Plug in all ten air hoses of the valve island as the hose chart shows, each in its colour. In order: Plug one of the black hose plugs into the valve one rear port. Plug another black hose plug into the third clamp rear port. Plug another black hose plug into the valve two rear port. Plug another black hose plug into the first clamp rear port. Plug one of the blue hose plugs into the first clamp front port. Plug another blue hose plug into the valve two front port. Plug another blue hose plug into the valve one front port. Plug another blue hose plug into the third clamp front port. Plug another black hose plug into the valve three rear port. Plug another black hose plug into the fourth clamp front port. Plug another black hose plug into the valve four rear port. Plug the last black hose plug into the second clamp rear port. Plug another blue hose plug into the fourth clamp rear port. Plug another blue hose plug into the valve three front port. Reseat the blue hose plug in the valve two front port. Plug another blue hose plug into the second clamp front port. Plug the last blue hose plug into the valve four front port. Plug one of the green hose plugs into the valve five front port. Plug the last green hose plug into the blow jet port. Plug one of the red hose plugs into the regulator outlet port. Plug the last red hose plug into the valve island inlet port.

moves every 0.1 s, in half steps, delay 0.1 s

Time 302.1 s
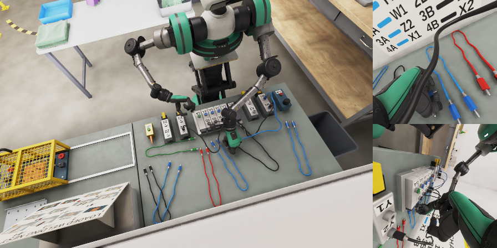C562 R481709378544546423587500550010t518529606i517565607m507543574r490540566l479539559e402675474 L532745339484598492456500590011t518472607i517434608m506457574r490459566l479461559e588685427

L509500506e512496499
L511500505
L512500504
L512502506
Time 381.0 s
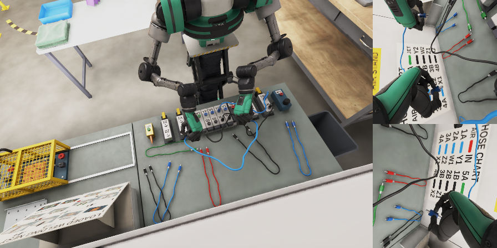C562 R479682330444567451575517436003t518533607i518557608m506545563r490543556l478542551e432672422 L550681348555572459566492575003t518467607i518443608m507455563r490457556l478459551e598666441

R501502504474516508500 L496500505477490482500
R499502506479498505500i500492495 L498500504478500486500
R496502508484478501500 L501502504480510489500
R493500507486466500500 L505502507484520491500
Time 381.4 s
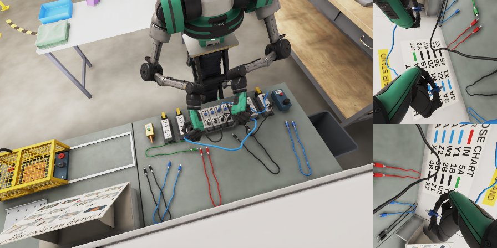C562 R479682330439556445571509430003t518533607i519557608m506545563r489543556l478542551e429673427 L550681348564558450563497578003t518467607i518443608m507455563r490457556l478459551e599668443

R492500510487464499500i502491495 L503502508487528495500
R494502509488464501500t501511494i502490494 L503502508488530496500
R494502509488464501500t501513493i502488493 L503502508489530495500t501491496i502509495e551484528
R493502507487464499500t502515492i503487492 L502502510489530495500t501489495i502511494
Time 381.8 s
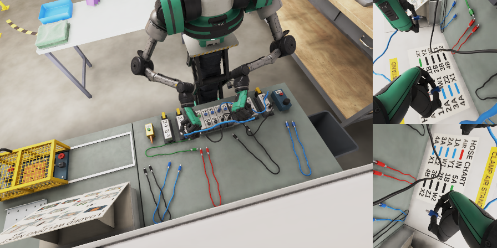C562 R479682332454550426586504449003t518533607i518557608m506545563r489543556l478542551e416666434 L550681349556550434576501565003t518467607i518443608m507455563r490457556l478459551e608666449

R491502508487464499500t502516491i503485490 L502502510488532496500t501491496i502509495
R491504511487464499500t502518490i501484489 L501504512488532496500t501489494i502510493
R491504511487464499500t502517491i503486491 L502502513488530496500t501487493i503512492
R491504511487464499500t502515492i503487492 L502502513489530495500t501488494i503511493
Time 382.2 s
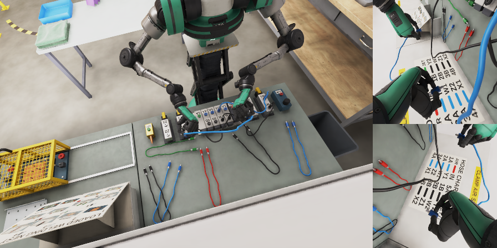C562 R478682333475543413596500472002t518533607i519557608m506545563r489543556l478542551e404656439 L549681351542543420588503547003t518467607i518443608m507455563r490457556l478459551e616663455

R491504511487464499500t501514492i502488492 L500502514489530495500t500491495i502509495m500499499l500499500
R489506512487464499500t501512493i502489493 L500502514488532496500
R487504514487464499500t501513493 L501504516489532498500t501489494i497510494
R489506515487464499500t501511494i501490494 L503504518489530498500t502491495i500509494
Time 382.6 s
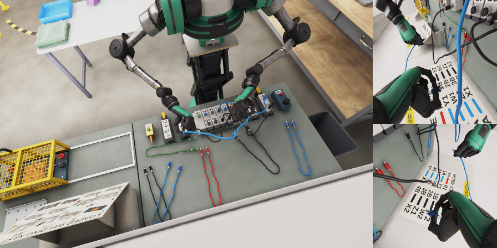C562 R477683335498535406600498497002t518534607i519557608m506545563r489543556l478542551e398645441 L549681353524535409596503527003t517467607i520443608m507454562r490457556l478458551e623658460

R489506515487464499500t501513493i502489493 L501502519488530496500t502489494i502510493
R487506516487464502500t502515492i503487492 L499504520489530495500t501490495i502509494
R485506520487466502500t502513493i502489493 L499504523489530495500i501509495
R482512534490472500500t502515492i503487492 L493508539491522497500
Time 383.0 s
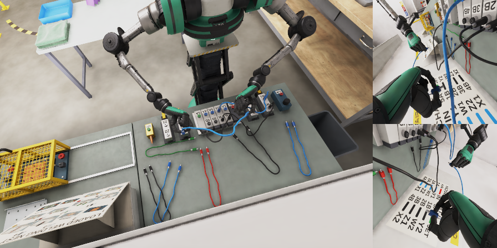C562 R475684339521526406598500522002t518534607i518557608m506545563r489543556l478542551e395638440 L548682357506527404600501506003t518467607i520443608m507454562r490457556l478458551e628653464

R478516549494480499500t502516490i503486491 L486512556494514499500t501489494i501510494
R479520561497488499500t502518489i503484490 L481514564t501490495
R480520563 L485512559t501491496i500508496
R485516552 L489512547
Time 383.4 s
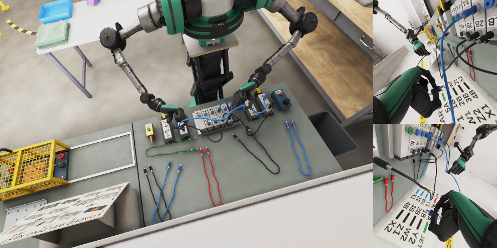C562 R472687349534523409594500535002t518534607i519557608m506545563r489543556l478542551e393635447 L545684368497524403600500497003t518467607i520443608m507454562r490457556l478458551e629656473

R488512535 L493506532
R494506516 L497502514
Rt501514492i502488493 L499502503
Rt501509495i501492496m500500499
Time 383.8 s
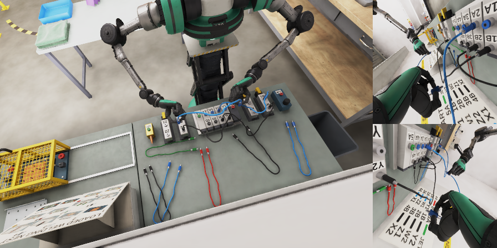C562 R470689355533523408594500534002t518534607i519557608m506545563r489543556l478542551e392636452 L544685373498524403600500498003t518467607i519443608m507454562r490457556l478458551e629657476

Ri501493496
hold
hold
hold
